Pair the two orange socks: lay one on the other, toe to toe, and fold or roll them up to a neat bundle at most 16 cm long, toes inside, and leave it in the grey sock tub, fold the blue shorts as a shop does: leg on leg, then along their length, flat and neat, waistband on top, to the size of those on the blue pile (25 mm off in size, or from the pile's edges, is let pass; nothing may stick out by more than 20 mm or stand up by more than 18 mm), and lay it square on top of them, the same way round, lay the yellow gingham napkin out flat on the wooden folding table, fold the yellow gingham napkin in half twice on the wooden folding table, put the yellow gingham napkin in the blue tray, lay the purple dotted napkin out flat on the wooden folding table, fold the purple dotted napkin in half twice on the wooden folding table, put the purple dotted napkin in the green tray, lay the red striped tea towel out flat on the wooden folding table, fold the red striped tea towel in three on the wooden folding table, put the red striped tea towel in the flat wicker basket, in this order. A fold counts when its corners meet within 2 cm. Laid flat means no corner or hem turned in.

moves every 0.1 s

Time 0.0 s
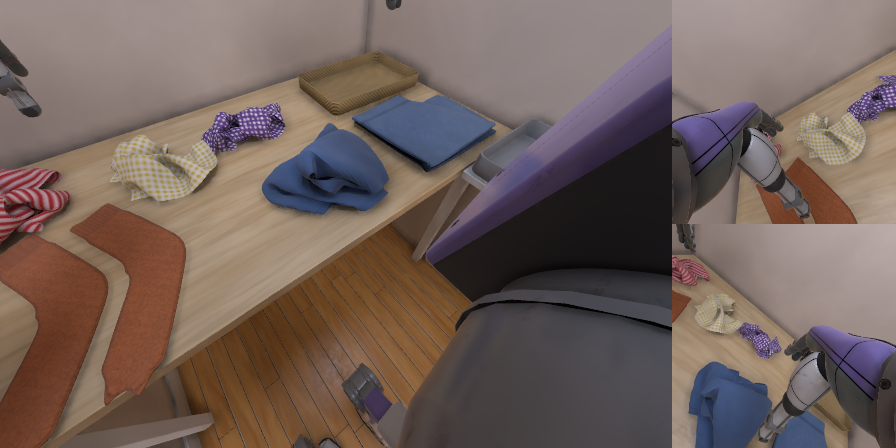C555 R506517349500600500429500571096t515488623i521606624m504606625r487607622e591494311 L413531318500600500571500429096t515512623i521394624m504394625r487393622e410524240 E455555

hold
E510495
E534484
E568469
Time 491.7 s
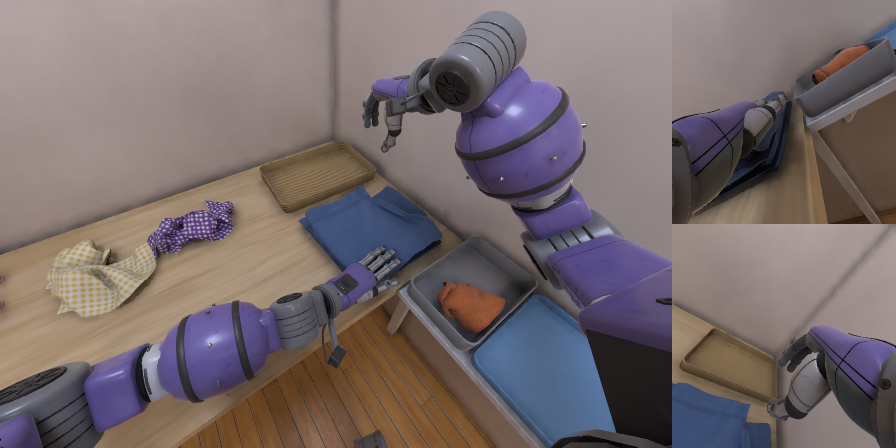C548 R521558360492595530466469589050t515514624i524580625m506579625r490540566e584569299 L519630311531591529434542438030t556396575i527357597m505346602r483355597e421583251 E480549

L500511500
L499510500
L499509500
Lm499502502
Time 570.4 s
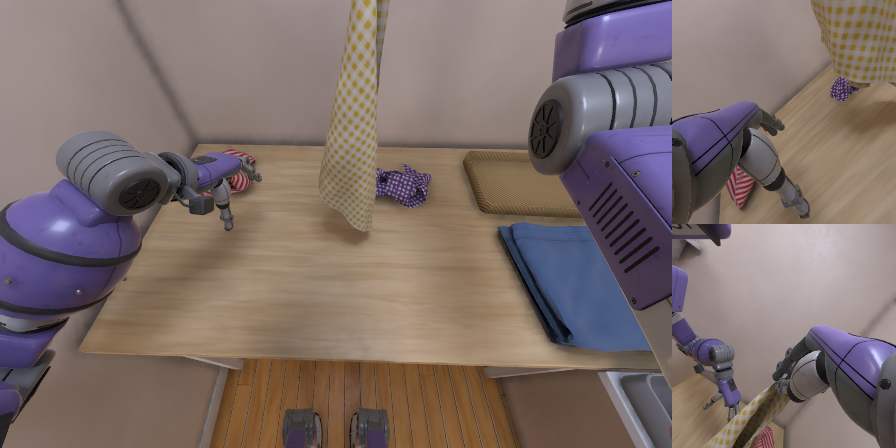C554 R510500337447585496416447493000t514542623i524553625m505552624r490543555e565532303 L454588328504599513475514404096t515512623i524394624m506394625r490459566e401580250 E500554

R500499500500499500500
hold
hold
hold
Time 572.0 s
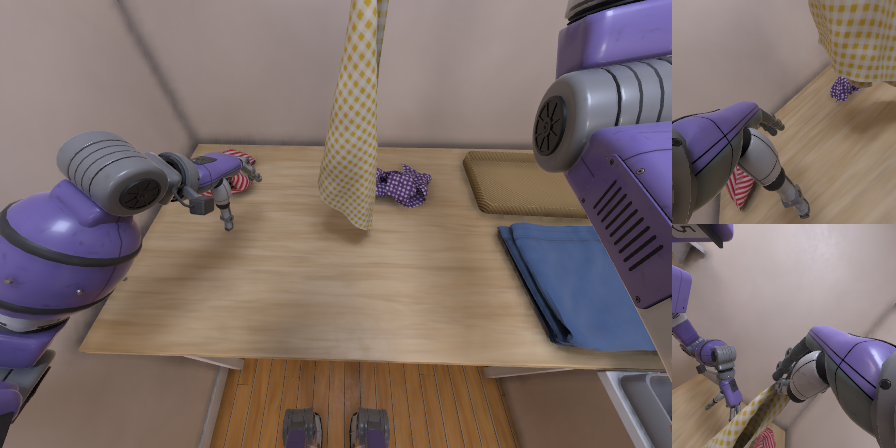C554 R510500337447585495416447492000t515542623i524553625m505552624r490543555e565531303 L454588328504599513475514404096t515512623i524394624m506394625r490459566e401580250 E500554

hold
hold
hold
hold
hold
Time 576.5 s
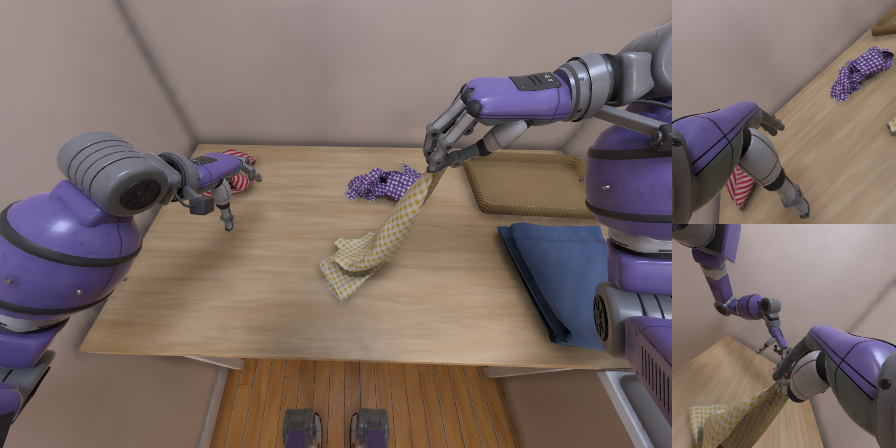C554 R537555315455589504411455508000t515542623i524553625m505552624r490543555e597575266 L454589328504599513475514404096t515512623i524394624m506394625r490459566e401580250 E500554

R523519500499502498500e506506485
R523519500499502498500
R524518500500502497500
R524518500500502497500
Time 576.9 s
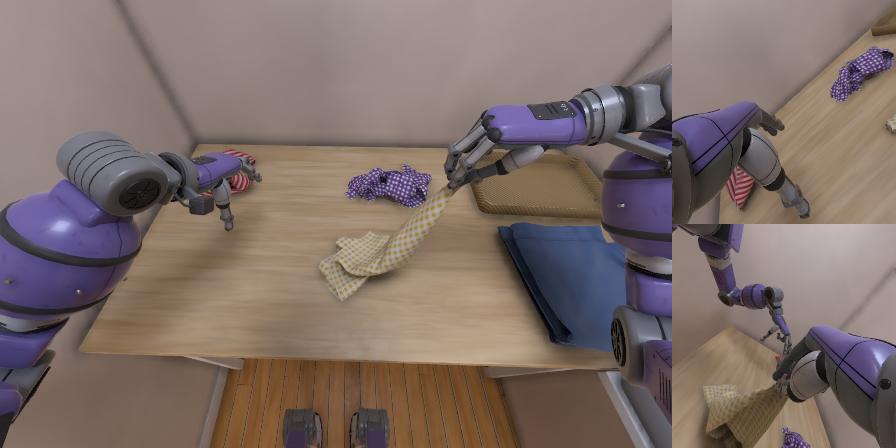C554 R548563315457590505410457511000t515542623i524553625m505552624r490543555e600577259 L454588328504599513475514404096t515512623i524394624m506394625r490459566e401580250 E500554

R525519500
R525519500500502498500
R524519500500502498500
R524519500499502497500
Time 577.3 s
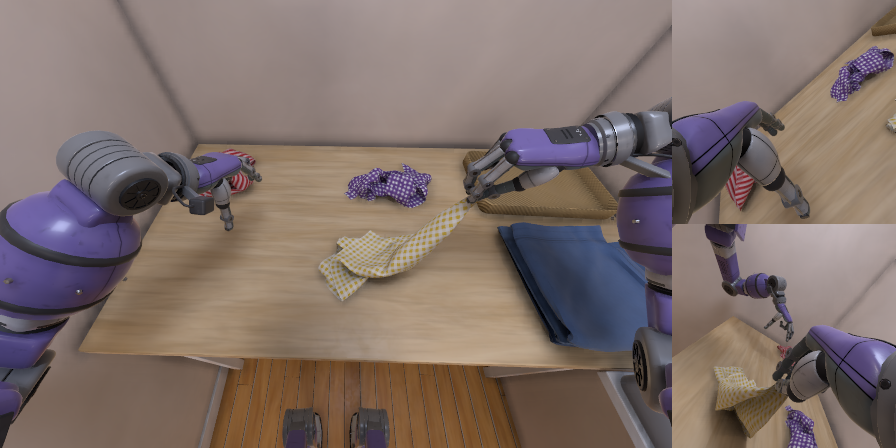C554 R558571315460591506410459513000t515542623i524553625m505552624r490543555e603578253 L454588328504599513475514404096t515512623i524394624m506394625r490459566e401580250 E500554

R523518500
R520516500500501498500e508496489
R514511500500501498500e511492489
R507505500e509493493
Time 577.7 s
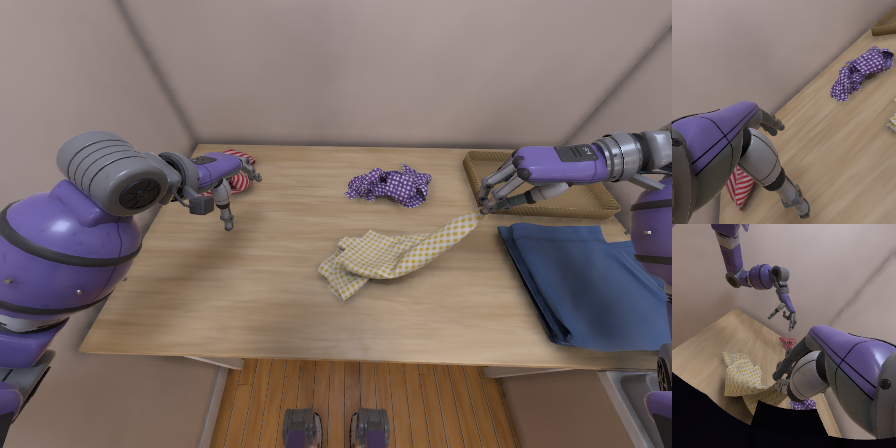C554 R567578315462592506409462515000t515542623i524553625m505552624r490543555e606576248 L454588328504599513475514404096t515512623i524394624m506394625r490459566e401580250 E500554

hold
R500500500
hold
hold
L509502502t500496501i500506501m500503500
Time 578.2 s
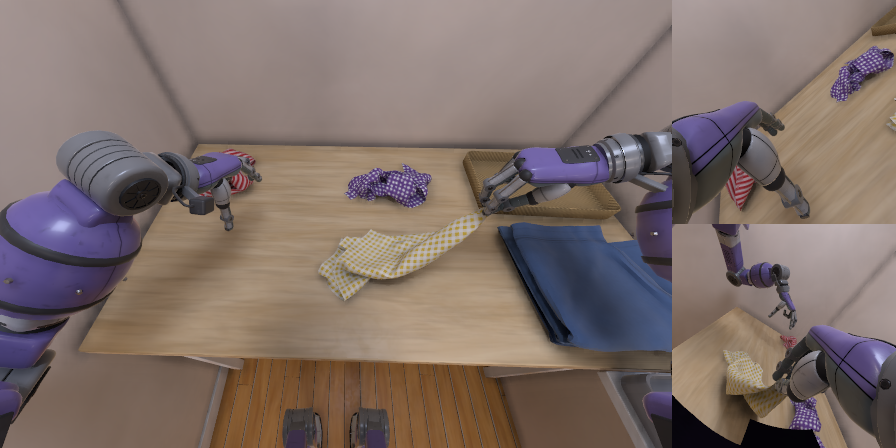C554 R567578315463593506409462515000t515542623i524553625m505552624r490543555e607575248 L454588328504599513475514404096t515512623i524394624m506394625r490459566e401580250 E500554

L519505504499499500500t500490501i500512501m500508500
L530509506497499501500t500486501i500514501m500512500
L539512507497499501500t500488501i500512500m500512500
L543513509497499501500i500512500m500512500
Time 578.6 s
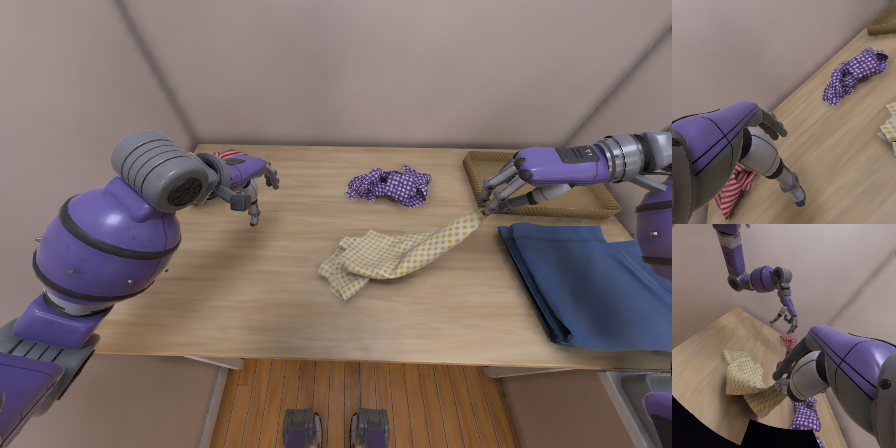C554 R567578315463593506408463515000t515542623i524553625m505552624r490543555e607575248 L466592330503599510476510403076t515498626i524410626m506406625r490459566e410584258 E500554

L543512509497499501500i500511500m500512500
L543512508497499501500t500498498i500512500m500512500
L543512507497499501500t500493499i500505500m500512500
L543512507497498501500t500491500i500505500m500505500
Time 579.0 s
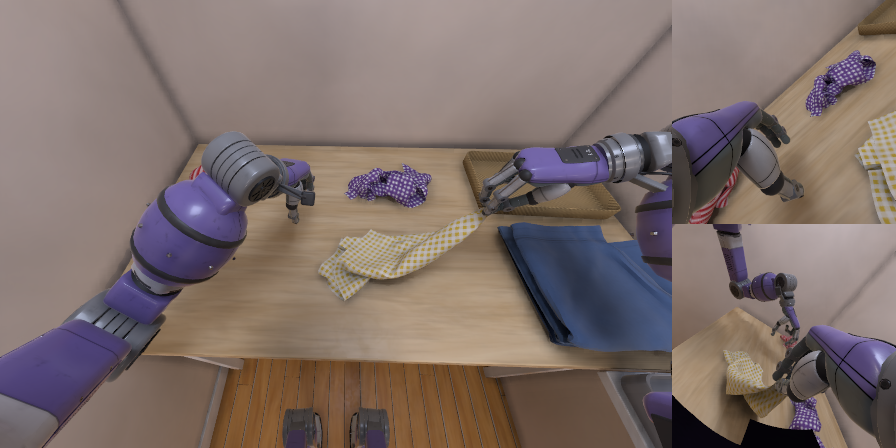C554 R567578315463593506408463515000t515542623i524553625m505552624r490543555e607575248 L484597334501600505477505403055t515493625i524424626m506422625r490459566e426588267 E500554

L543512507497498501500t500489500m500505500
L543513507497499500500t500499500i500502500m500502500
L541514506498499500500t500492499i500506499m500507499r500500498e528496515
L541517503498498501500t500497500i500501500m500501500r500500499e524493515
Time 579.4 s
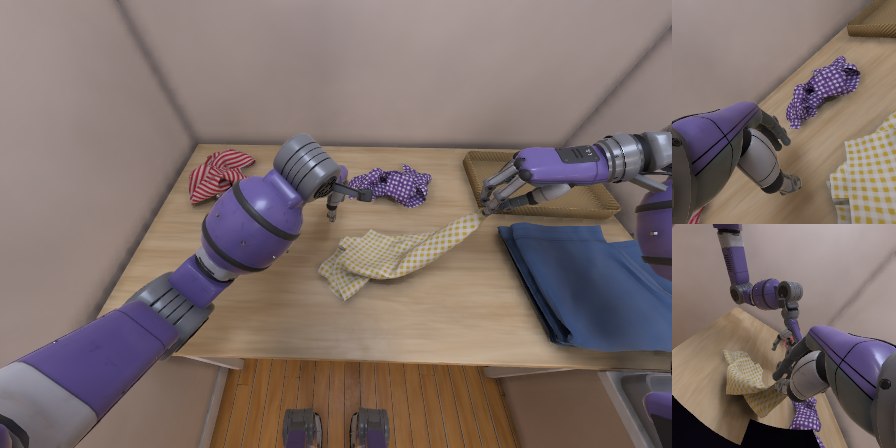C554 R567578315463593506408463515000t515542623i524553625m505552624r490543555e607575248 L502603336500600500480500402043t515485624i524428625m506427625r490459566e441588274 E500554

L539521501498497501500t500495500i500499500e527496508
L538524498497497500500r500500501e531501501
Ri497490496 L536525496497496500500e531503498
L529520497498497500500
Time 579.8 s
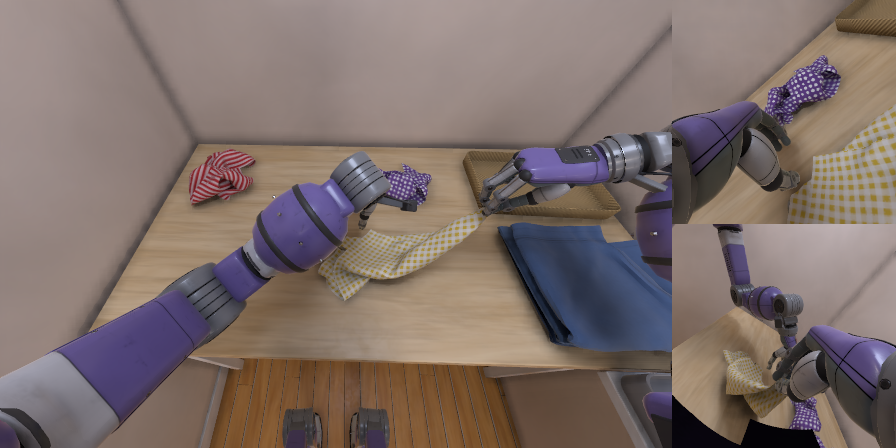C554 R567578315463593506409463515000t515542623i524553625m505552624r490543555e607575248 L519613336499600496485496401038t515480624i524427625m506427625r490459566e454587276 E500554

L521514498499498500500
Rt503516494 L511507499
L503503499
hold
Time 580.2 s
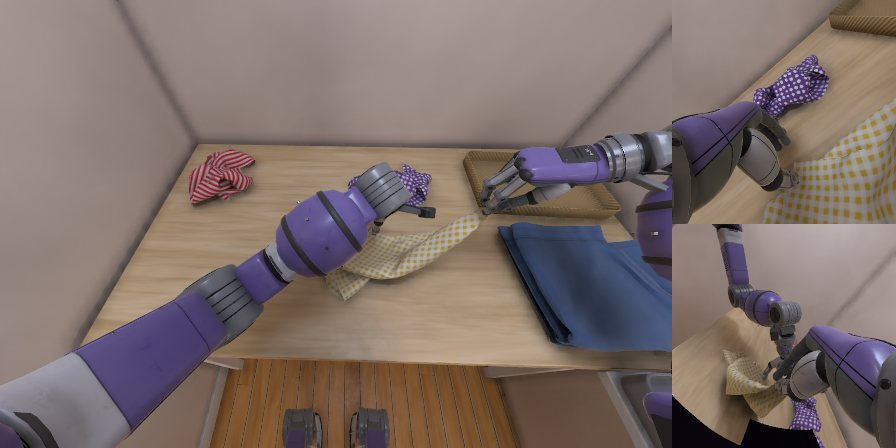C554 R567578315463593506409463515000t514543623i524553625m505552624r490543555e607575248 L524617335499600495487495401038t515480624i524427625m506427625r490459566e459587276 E500554

Ri498489496
hold
hold
Rt502516493i496489496m501493496
L499499501
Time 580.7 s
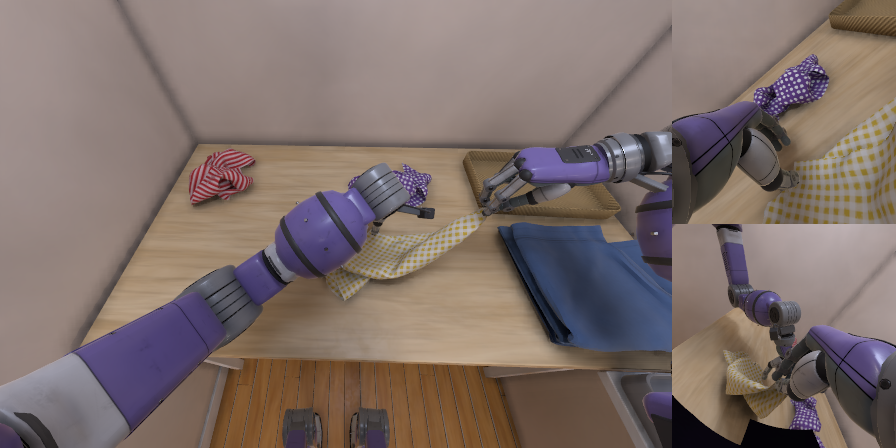C554 R567578315463593506409463515000t515543623i524553626m506552624r490543555e607575248 L524617335499600495486495401038t515480624i524427625m506427625r490459566e459587275 E500554

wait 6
Rt503517493
hold
Ri497488495
hold
L500501500
L500504502
L500508503
